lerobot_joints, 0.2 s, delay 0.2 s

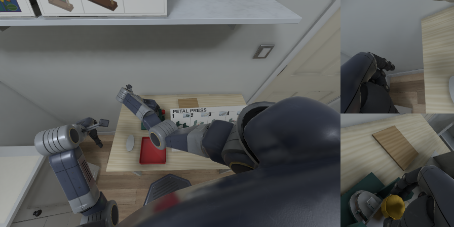R joints -29 51 22 31 -51 -98 115, 560 -128 122, -1 0 -100, -14 -99 0, 37, tips 15 19 125, 24 72 126, 6 72 125, -10 40 66, -21 39 59. L joints -7 13 -2 121 -5 -98 7, 442 157 281, 0 0 -100, -100 0 0, 72, tips 15 12 123, 16 -106 124, 6 -43 74, -10 -40 66, -21 -39 60. Torso joints 759. Base. Head -27 57. Camera 97 -31 788, 49 -25 -84, -46 -89 0
{"right_j1.pos": -28.6, "right_j2.pos": 51.3, "right_j3.pos": 21.9, "right_j4.pos": 31.5, "right_j5.pos": -50.6, "right_j6.pos": -97.6, "right_j7.pos": 115.4, "right_grip.pos": 39, "right_thumb_x.pos": 15.0, "right_thumb_y.pos": 19.2, "right_thumb_z.pos": 124.7, "right_index_x.pos": 23.5, "right_index_y.pos": 71.5, "right_index_z.pos": 126.0, "right_middle_x.pos": 6.1, "right_middle_y.pos": 71.6, "right_middle_z.pos": 125.5, "right_ring_x.pos": -9.8, "right_ring_y.pos": 40.2, "right_ring_z.pos": 66.3, "right_little_x.pos": -21.1, "right_little_y.pos": 39.5, "right_little_z.pos": 59.3, "left_j1.pos": -7.4, "left_j2.pos": 13.5, "left_j3.pos": -1.8, "left_j4.pos": 121.3, "left_j5.pos": -5.2, "left_j6.pos": -98.2, "left_j7.pos": 6.8, "left_grip.pos": 75, "left_thumb_x.pos": 15.1, "left_thumb_y.pos": 12.3, "left_thumb_z.pos": 123.0, "left_index_x.pos": 15.6, "left_index_y.pos": -105.5, "left_index_z.pos": 123.8, "left_middle_x.pos": 6.1, "left_middle_y.pos": -43.5, "left_middle_z.pos": 74.1, "left_ring_x.pos": -10.2, "left_ring_y.pos": -40.0, "left_ring_z.pos": 66.4, "left_little_x.pos": -21.4, "left_little_y.pos": -38.8, "left_little_z.pos": 59.6, "t1.pos": 759.3, "forward.pos": 0.0, "left.pos": 0.0, "turn_left.pos": 0.0, "pan.pos": -27.1, "tilt.pos": 56.6}

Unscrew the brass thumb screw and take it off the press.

{"right_j1.pos": -29.8, "right_j2.pos": 47.8, "right_j3.pos": 20.8, "right_j4.pos": 37.4, "right_j5.pos": -50.1, "right_j6.pos": -95.9, "right_j7.pos": 109.0, "right_grip.pos": 20, "right_thumb_x.pos": 18.0, "right_thumb_y.pos": 49.3, "right_thumb_z.pos": 115.7, "right_index_x.pos": 21.8, "right_index_y.pos": 56.8, "right_index_z.pos": 121.3, "right_middle_x.pos": 6.1, "right_middle_y.pos": 59.1, "right_middle_z.pos": 120.6, "right_ring_x.pos": -9.8, "right_ring_y.pos": 40.2, "right_ring_z.pos": 63.3, "right_little_x.pos": -21.1, "right_little_y.pos": 39.5, "right_little_z.pos": 57.3, "left_j1.pos": -7.4, "left_j2.pos": 13.5, "left_j3.pos": -1.8, "left_j4.pos": 121.4, "left_j5.pos": -5.2, "left_j6.pos": -98.2, "left_j7.pos": 6.8, "left_grip.pos": 75, "left_thumb_x.pos": 15.0, "left_thumb_y.pos": 12.0, "left_thumb_z.pos": 123.1, "left_index_x.pos": 15.7, "left_index_y.pos": -105.7, "left_index_z.pos": 124.2, "left_middle_x.pos": 6.1, "left_middle_y.pos": -43.5, "left_middle_z.pos": 74.0, "left_ring_x.pos": -10.2, "left_ring_y.pos": -40.2, "left_ring_z.pos": 66.2, "left_little_x.pos": -21.2, "left_little_y.pos": -38.8, "left_little_z.pos": 59.5, "t1.pos": 759.3, "forward.pos": -0.1, "left.pos": 0.0, "turn_left.pos": 0.0, "pan.pos": -27.1, "tilt.pos": 56.6}
